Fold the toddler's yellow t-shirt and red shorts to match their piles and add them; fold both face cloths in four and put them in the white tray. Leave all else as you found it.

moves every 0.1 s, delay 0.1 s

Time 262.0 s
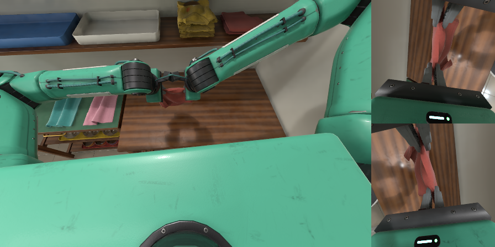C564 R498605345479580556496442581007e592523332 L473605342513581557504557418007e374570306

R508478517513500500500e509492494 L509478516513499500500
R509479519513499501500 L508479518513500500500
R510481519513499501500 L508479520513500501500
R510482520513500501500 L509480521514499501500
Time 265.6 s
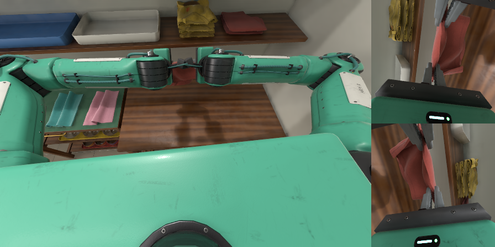C564 R507590363476552582496415553007e611575325 L482589361511553584504585447007e383565313

Re491544491
Re489543490
Re487542489
Re484543487 L500499499501499500500
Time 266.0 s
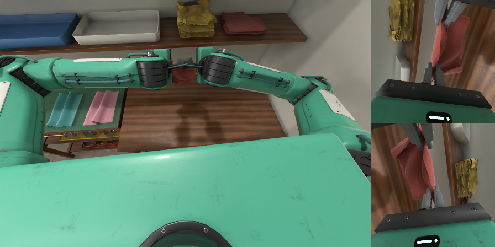C564 R507590363476552582496415553007e606593321 L482589361511553584504585447007e383565313

Re481543486
Re479542485 L500499498
Re476541483
Re473540482
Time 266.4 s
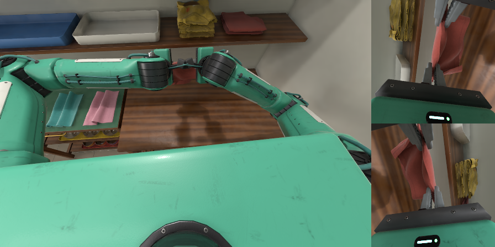C564 R507590363476552582496415553007e598611315 L482589361510552585504585447007e383565313

Re471538481
Re479525486
hold
hold
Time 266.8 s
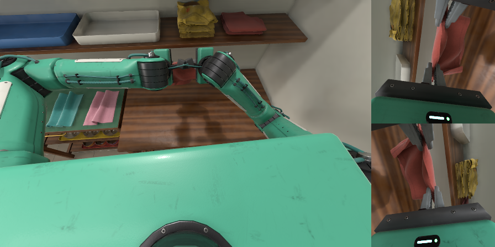C564 R507590363476552582496415553007e589622309 L482589361510552585504585447007e384565314

hold
hold
hold
Re493508496
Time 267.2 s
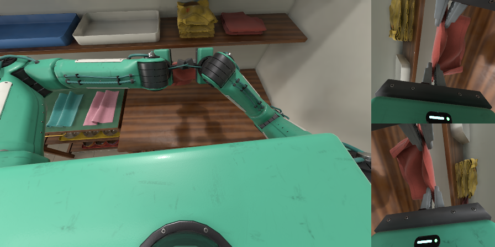C564 R507590364476552582496415553007e589622309 L482589361510552585504585447007e384565314

Re480519488
Re470527482
Re466527479
Re463526478
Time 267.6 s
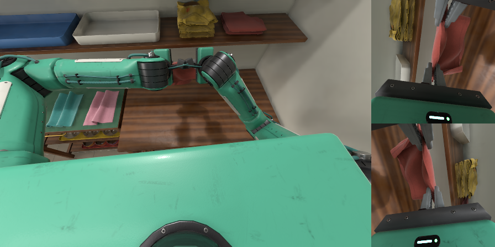C564 R507590364476552582496415553007e578631303 L482589361510552585504585447007e384565314

Re462523477
Re461520478
Re472513484 L500499499
hold
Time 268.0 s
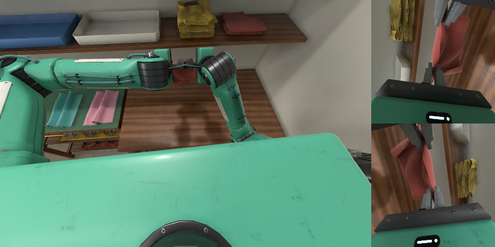C564 R507590364476552582496415553007e564639294 L482589361510552585504585447007e384565314

hold
hold
hold
hold
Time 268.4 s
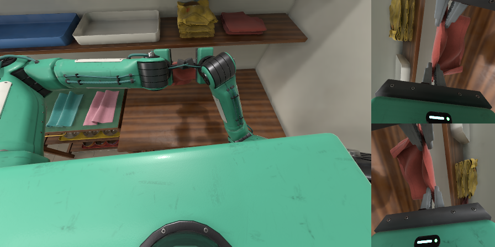C564 R507590364476552582496415553007e563639294 L482589361510552585504585447007e384565314

hold
hold
hold
hold
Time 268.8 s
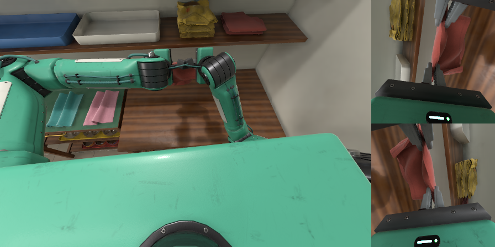C564 R507590364476552582496415553007e563639294 L482589361510552585504585447007e384565314

hold
hold
hold
hold
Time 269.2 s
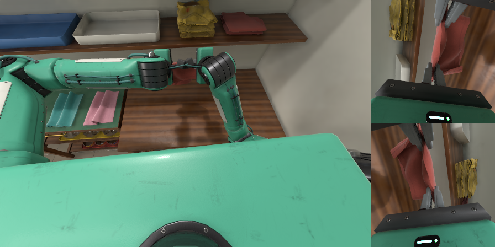C564 R507590364476552582496415553007e563639294 L482589361510552585504585447007e384565314

hold
hold
hold
hold
hold
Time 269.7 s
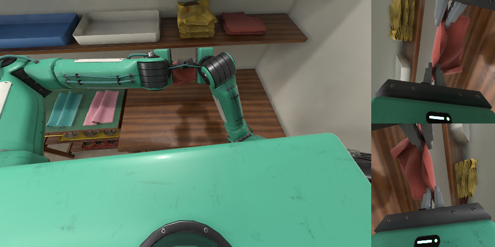C564 R507590364476552582496415553007e563639294 L482589361510552585504585447007e384565314

hold
hold
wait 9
B499497500
B497487500
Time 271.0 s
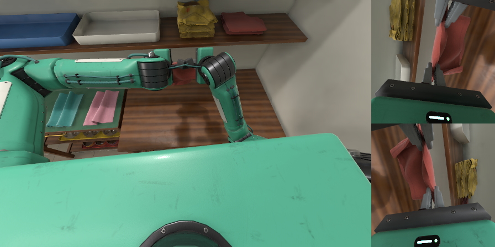C564 R507590364476552582496415553007e564639294 L482589361510552585504585447007e384565314

B493473500
B490459500
B487449500
B486445500
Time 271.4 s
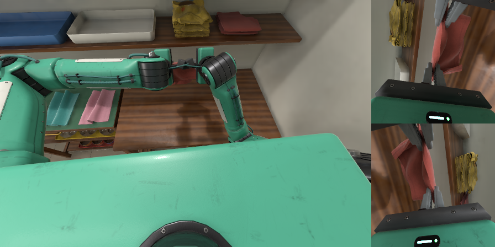C564 R508590363476552582496415553007e568639293 L483589361511552585504585447007e389565313

B486445500
B488451501
B490461501
B493475500
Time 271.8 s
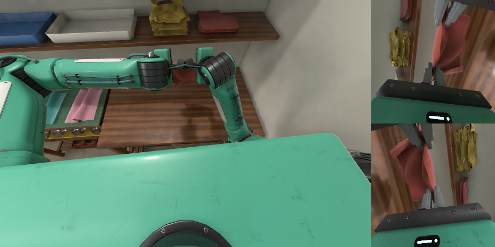C564 R506590364476552582496415553007e564639294 L481589361510552585504585447007e384565313

hold
hold
hold
hold
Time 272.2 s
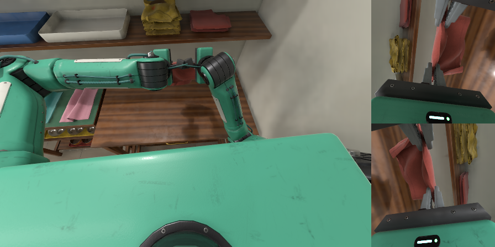C564 R506590364476552582496415553007e563639294 L481589361510552585504585447007e383565313

hold
hold
hold
hold
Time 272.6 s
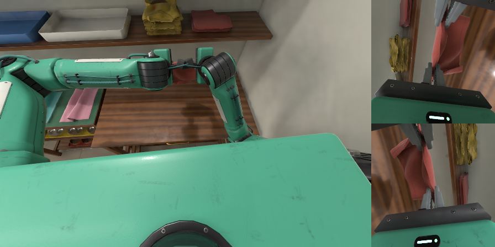C564 R507590364476552582496415553007e563639294 L482589361510552585504585447007e383565314

hold
hold
hold
hold
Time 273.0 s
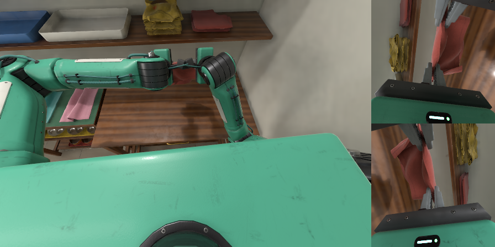C564 R507590364476552582496415553007e563639294 L482589361510552585504585447007e384565314

hold
hold
R510489505504500500500 L510489505504500500500
R519479511507500500500 L519480511507500501500
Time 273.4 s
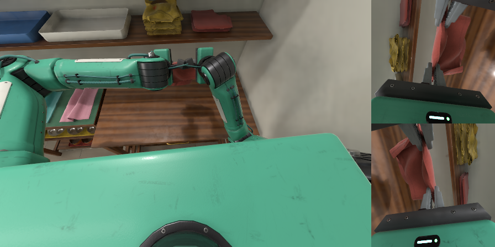C564 R507589364476552582496415552007e564639294 L482589362510552585504585448007e385564314

R525475513508500501500 L524475514508500501500
R525476513508500501500 L523475514509500501500
R523475513509500501500 L522474513509500501500
R522474514509500500500 L522475513509500501500
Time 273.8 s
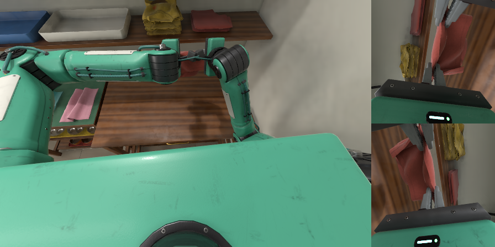C564 R516580370476542588497409542007e571636298 L491579368510542590503591458007e395560320

R522475514509500500500 L522475514509500500500e520489509
R523475514509500501500e514494504 L522475515509500500500e521487508
R524476513509500501500e513496505 L522475514509500501500
R523476513509500501500e514495506 L521476514509500501500
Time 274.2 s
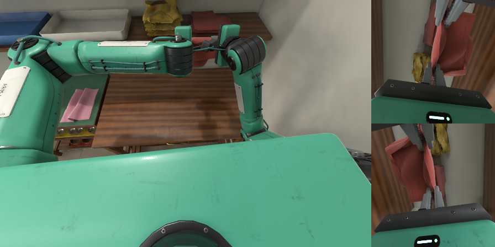C564 R527568377475529592498404529007e578633300 L502568375509529595502596471007e404555324

R523473514509501500500e515492505 L522474515509500500500
R522474513509501500500 L522474514509500500500
R522474513509500501500 L521475513509501501500
R522474513509500501500 L520476513509501501500
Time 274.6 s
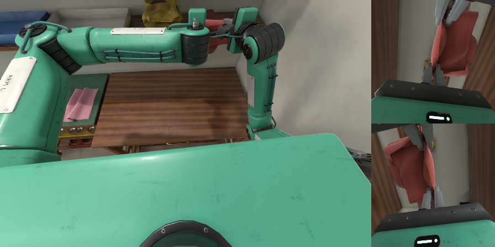C564 R537558383475517595499402517007e584629302 L512557382510517598501598483007e414551326

R522474513509500501500 L520475513509500500500
R520476513508500500500 L520476511508500500500
R512485508505500500500 L512485506505500500500
hold
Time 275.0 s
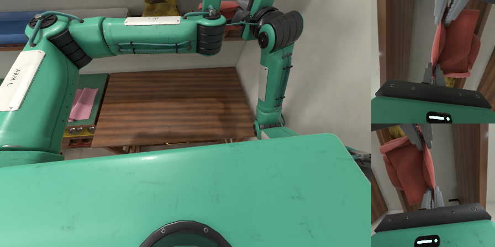C564 R545549389475507596500400507007e590626304 L519549387510507599500600493007e421547327

R498498498 L497498498501500500500
hold
hold
L500499499
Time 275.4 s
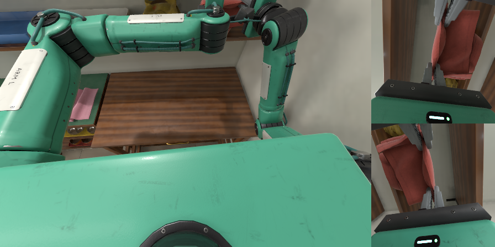C564 R545549389475507597500400507007e590626304 L519549387510507599501600493007e422547327

hold
hold
hold
hold
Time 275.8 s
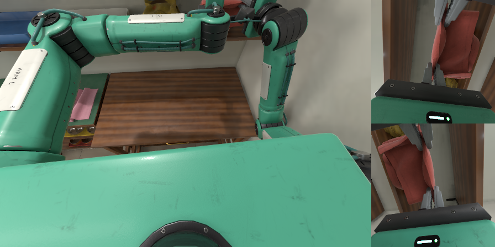C564 R545549389475507597500400507007e590626304 L520549387510507599500600493007e421547327

hold
hold
hold
hold
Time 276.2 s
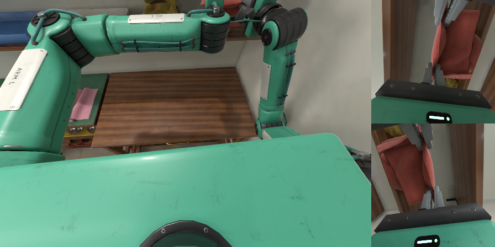C564 R545549389475507597500400507007e590626304 L520549387510507599500600493007e421547327

hold
R499493503505500500500e494503499 L499493502505500500500
R499487507510500501500 L499487506509500501500
R499486510512500501500 L498486510511500501500
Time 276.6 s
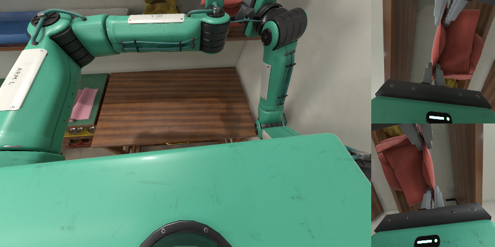C564 R545546391475501597500400501007e588627303 L520546389510501600500600499007e422547327

R498487511512500501500 L498487512512500501500e501497500
R498490513511501500500 L498491514512500501500e501498500
R498493515511501500500 L498493516511500501500
R497496519507500501500 L497496519507500500500
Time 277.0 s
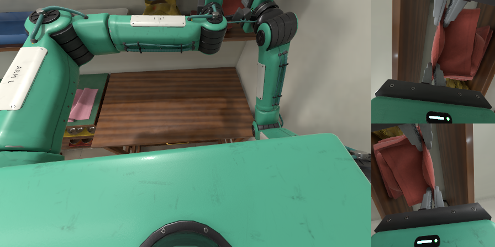C564 R545543396475487596501401487007e586628303 L519543394510487599498599514007e422546327

R497498522 L497498522
R497498526501500500500 L496499526
R497498530 L495497529e503499500
R496498534 L495497533
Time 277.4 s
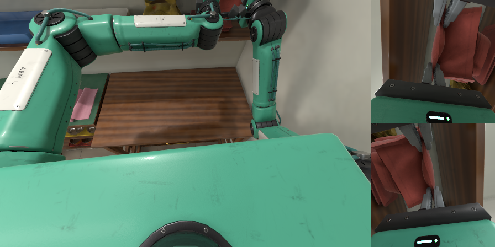C564 R544542409475483595501402482007e585625307 L518542407510483598498598517007e423546327

R496497535e490486517 L495497534
R496497534e490486516 L496498533
R496499531e492486515 L496498530
R497499528e493487514 L497499528
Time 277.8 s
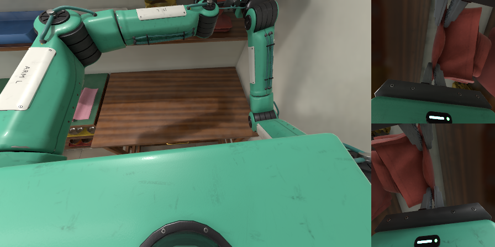C564 R542542422475483595502402482007e581620313 L517542420510483598499598517007e428547328

R497498526e493486514 L497499526
R497498525500500500500e494486514 L497499525
R497498524e494486514 L496499525499500500500
R497497523500500500500e494485513 L497499524
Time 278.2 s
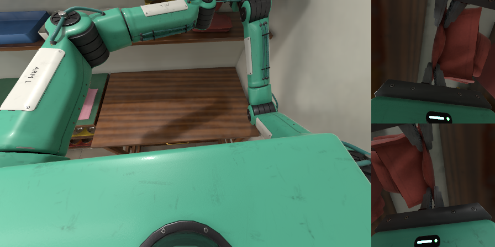C564 R541542435475483595502402483007e579614319 L516542433510483598498599517007e433547328

R496498522 L497498523
R497498521 L497498521
R497499521499500500500 L496498520
R497499520 L496497519
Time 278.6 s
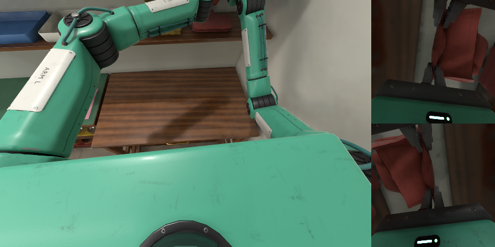C564 R540542446475484595502401484007e577608323 L515542444510484598498599516007e440548328

R497498517 L496498517500500500500
R498498509 L498498509
R499498502 L498498501
hold
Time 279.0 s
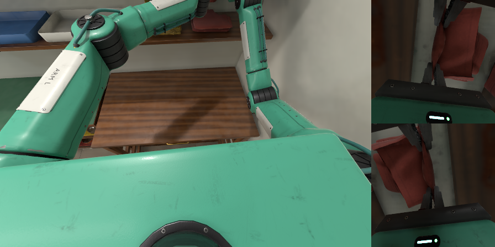C564 R540542451475484596502401484007e576605326 L515542449510484598498599516007e444549327

L498498497
hold
hold
R498498498
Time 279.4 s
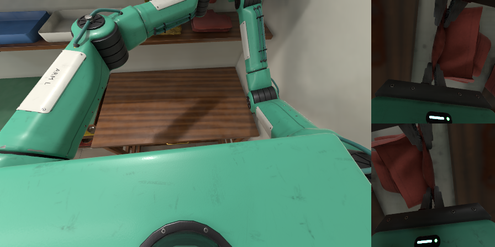C564 R540542451475484596502401484007e576605326 L515542449510484598498599516007e444549327

R497497497 L498498498
hold
R498498498
hold
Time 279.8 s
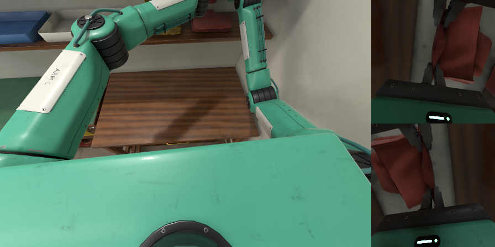C564 R539542450475484596502401484007e576605326 L514542449510484598498599516007e444549327

hold
hold
hold
hold
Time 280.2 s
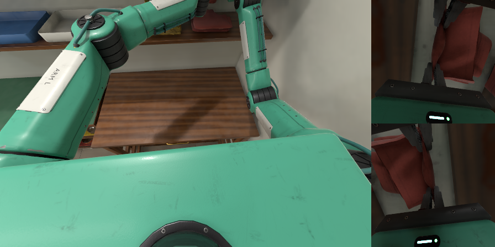C564 R539542451475484596502401484007e576605326 L514542449510484598498599516007e444549327

hold
hold
R499502497498500499500 L499503496498500499500
R500506495495500499500 L499507494495500499500
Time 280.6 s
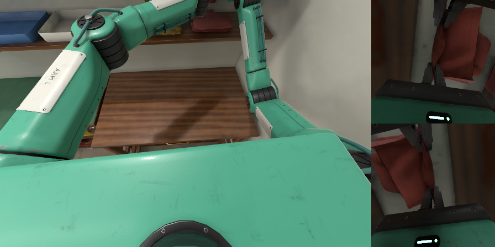C564 R539542451475485596502401484007e576605326 L514542449510485598498599516007e443549327

R500509493494500500500 L499509492494500500500
R499510491495500500500 L498510491494500500500
R499511488495500499500e499508496 L498511488495500499500
R499512485494500499500 L499512484495500499500e492500501
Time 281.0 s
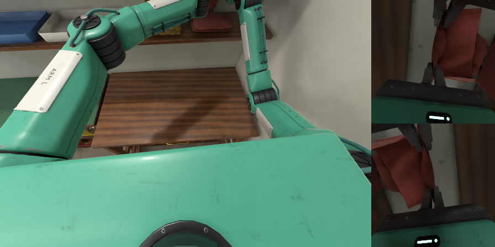C564 R539547448475493597501400493007e577607324 L514547446510493599499600507007e440550328

R500512481494500499500 L500513481494500500500
R501513479494500499500 L500512479494500500500
R501515478495500500500 L501515477494500500500
R500517478495500500500 L500517477494500499500
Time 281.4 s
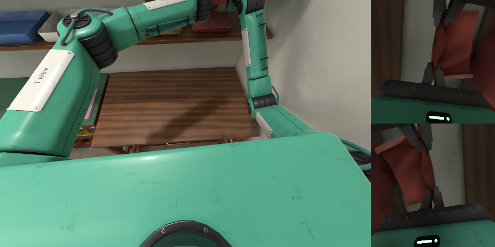C564 R540552440475502597500400502007e580612320 L515553438510502600500600498007e434549328

R500518478494500499500 L500518478494500499500
R500518478494500499500 L499518479495500500500
R500519479494500500500 L500518479495500500500
R501519480495500500500e502512488 L501518480495500499500
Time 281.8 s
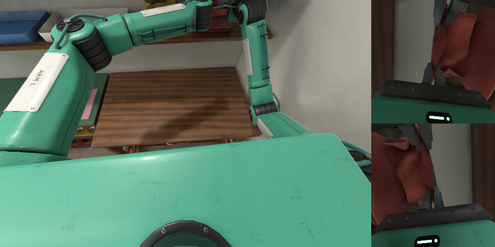C564 R541561431475510596499400510007e583618314 L516561429510510599500600490007e429552328

R501517483496500499500 L501517482495500499500
R500517485495500499500 L501516484495500500500e497503500
R500514488496500500500 L500513487496500500500
R500511489496500500500 L499512489497500500500
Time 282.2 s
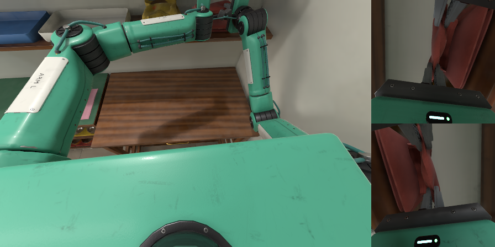C564 R541569425475517595499401517007e584623310 L516568423510517598501599483007e427553328

R500510490 L498511490496500500500
R499509491497500499500 L499510491496500499500
R499507493496500500500 L499507493497500499500
R499505495496500500500 L499506495497500500500
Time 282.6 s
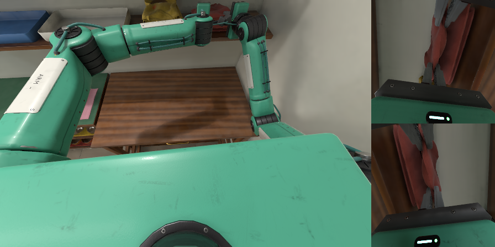C564 R542573421475521595499402521007e585624308 L517573419510522597502598478007e426555328

R499503497 L499503496
hold
hold
hold
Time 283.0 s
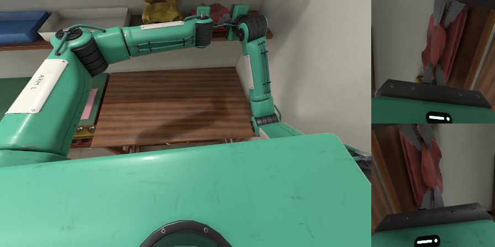C564 R542574421475523594499403524007e586624307 L517574418510524597501597476007e426556328

hold
R500497498499500500505 L499497499498500500505
R500495498497500500516 L499495498497500499516
R499493498497500499500 L499494498497500499500
R499494498497500499511 L499495498497500500511
R499496498497500500500 L499496499497500500500
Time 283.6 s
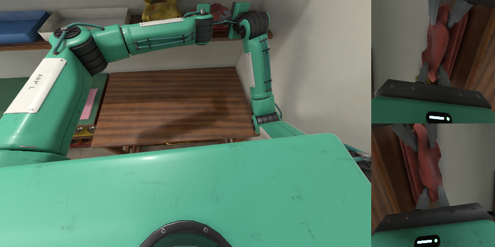C564 R542573420475527593498404528034e586622310 L517573418510528595502596472034e426554328

R499497498497500500500 L499498499497500500500
L499498499
R499498498
hold
